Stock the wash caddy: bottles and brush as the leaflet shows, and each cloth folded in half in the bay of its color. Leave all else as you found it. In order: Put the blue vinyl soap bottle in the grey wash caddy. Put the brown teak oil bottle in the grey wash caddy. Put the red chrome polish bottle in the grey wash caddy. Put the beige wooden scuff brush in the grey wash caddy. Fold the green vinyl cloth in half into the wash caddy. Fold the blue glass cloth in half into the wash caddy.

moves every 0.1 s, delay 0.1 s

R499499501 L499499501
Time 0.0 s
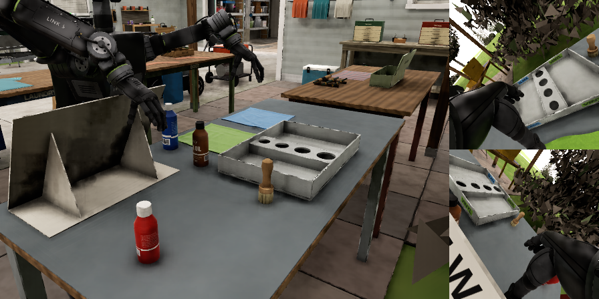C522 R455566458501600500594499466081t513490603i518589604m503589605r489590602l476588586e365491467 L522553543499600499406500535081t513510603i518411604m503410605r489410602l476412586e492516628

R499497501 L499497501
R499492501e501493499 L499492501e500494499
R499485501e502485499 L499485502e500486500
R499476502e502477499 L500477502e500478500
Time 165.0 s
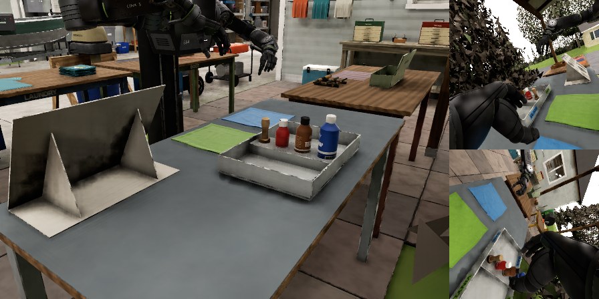C522 R497532526533591475571493571047t512510604i518569605m503569605r489570602l476572592e395502526 L543561631467581452484545588049t512491604i518430605m503430605r489429602l477427592e531524743

R506521512503498504500m500501500 L481508466503507494500e521532471
R507523514503498505500 L477509461503509494500
R508526514504498505500 L476510457504510493500
R509528514504497506500 L476511455505510492500
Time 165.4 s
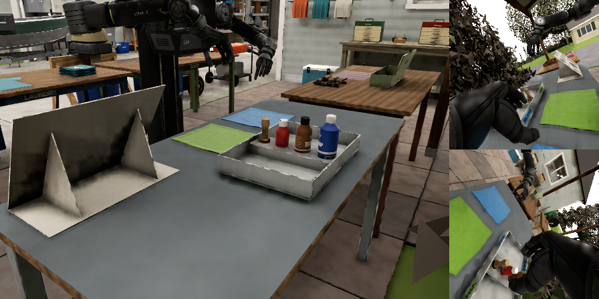C522 R499540531528594480569495572050t512508604i518570605m503570605r489570602l477573592e400506523 L536564618469586459496542591049t512491604i518430605m503429605r489429602l477427592e541534730

R509529514504497506500 L473512457505510492500
R509530515504497506500 L469513459505510492500
R510532516504497506500 L464514462506511492500
R511534517505497507500 L460514464506511491500
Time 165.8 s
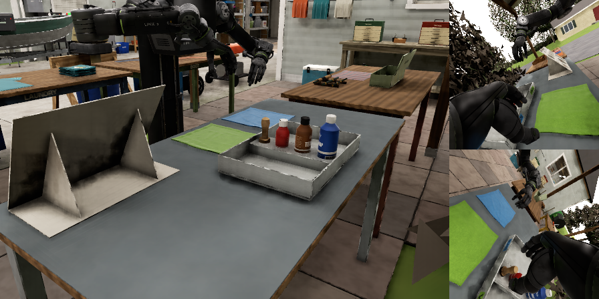C522 R502550535522596485567496574050t512508604i518570605m503570605r489570602l477573592e406511521 L527569604472591468510536593049t512491604i518430605m503429605r489429602l477427592e543551713

R512535519505497507500 L457515468506511491500
R512536520505497507500 L456517471505511491500
R513536521504497506500 L455520473505512491500
R513536520504497506500 L455523476505512492500
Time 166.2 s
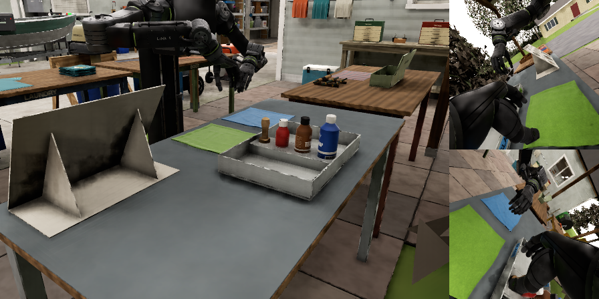C522 R506562541514599491565497576050t512508604i518570605m503570605r489570602l477573592e414518520 L513575594478595478525527593049t512491604i518430605m503429605r489429602l477427592e542560696

R512537519504497506500 L456525479506512492500
R511539518503498506500e524518500 L457527482506512492500
R509542516503498505500 L458527485506511491500
R508543514502498504500 L459528487505511492500
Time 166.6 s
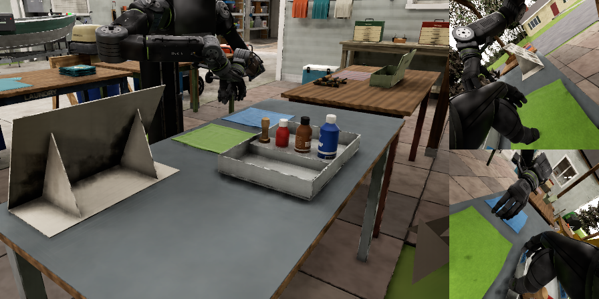C522 R510575547507600496563499578050t512508604i518570605m503570605r489570602l477573592e422525520 L500584587484598488540518590049t512491604i518430605m503429605r489429602l477427592e537566682

R507545513502498504500 L460529489505511492500
R506547512502498503500 L462532491505511492500
R506550513502499503500 L463535493505511492500
R505550512502499503500 L465536495505510493500
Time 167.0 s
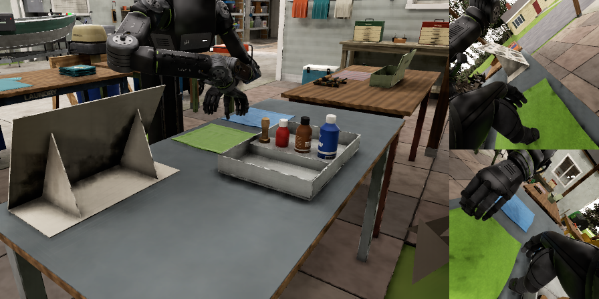C522 R512589550504600499561499579050t512508604i518570605m503570605r489570602l477573592e426530521 L489594583491599494550509586049t512491604i518430605m503429605r489429602l477427592e533569674

R504545512 L469534497504509494500
R503537510 L474528498503507495500
R502527508500499501500 L481520500502505497500
R501517505 L487513501501503498500
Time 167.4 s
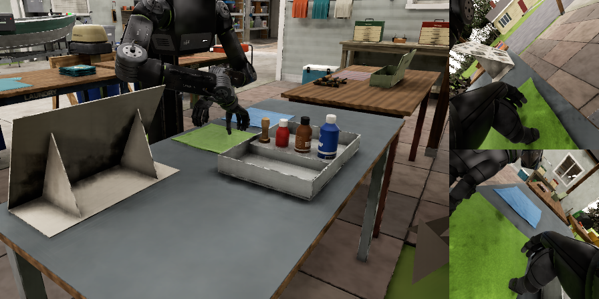C522 R513605554501600500560499580050t512508604i518570605m503570605r489570602l477573592e432539525 L478605582498600500559501580049t512491604i518430605m503429605r489429602l477427592e526571666

R501509503
hold
hold
hold
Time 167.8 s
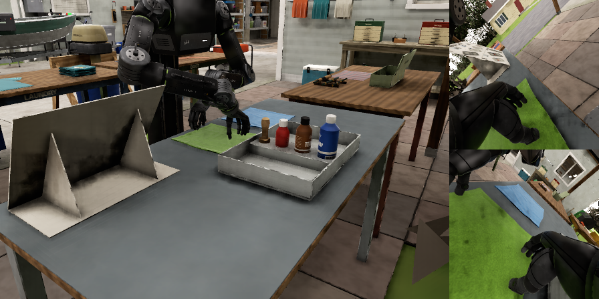C522 R514607554500600500560500580050t512508604i518570605m503570605r489570602l477573592e432540526 L477607582499600501560500580049t512491604i518430605m503429605r489429602l477427592e525572666

hold
hold
hold
R501498502
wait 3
R500501502 L499500501
R499502502 L499501501
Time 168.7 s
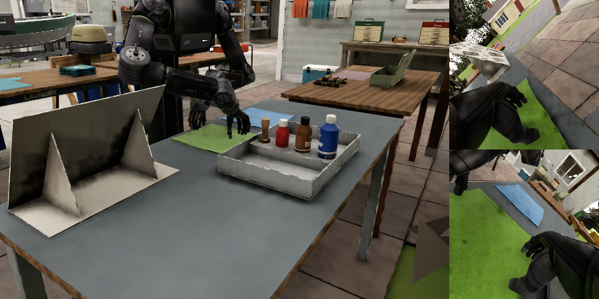C522 R514607555500600500560500580050t512508604i518570605m503570605r489570602l477573592e433540526 L477607582499600501560500580049t512491604i518430605m503429605r489429602l477427592e525572666

R499505502500500499500 L499504501
R499506501501500499500 L499506502
R499509501 L500509502499500501500
R499511501501500499500 L500510502
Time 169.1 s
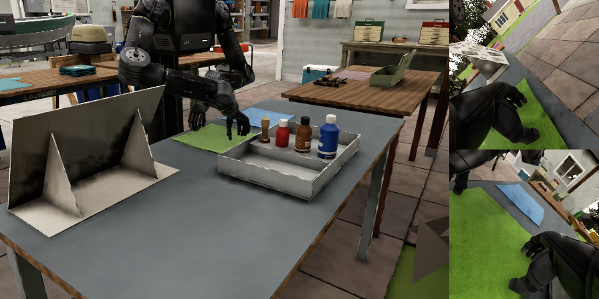C522 R514609555501600501560498580050t512508604i518570605m503570605r489570602l477573592e433541526 L476609582499600500560500580049t512491604i518430605m503429605r489429602l477427592e525572666

R499511502 L500510501
R499509501501501499500 L500509501499500500500
R499506501 L500506501
L500504502499500500500
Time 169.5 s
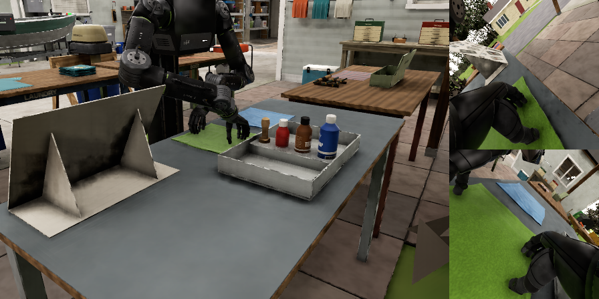C522 R514612555502600502560497580050t512508604i518570605m503570605r489570602l477573592e432543527 L476612582499600500560501580049t512491604i518430605m503429605r489429602l477427592e524573667

R499502501
Rt501500500 Lt500501500
hold
L499501501t501501500
Rt501500501i499500500
hold
Rt501504500i500498500m500499500r500496500l500496500 L500501501t501497500i500502500m500501500r500504500l500504500
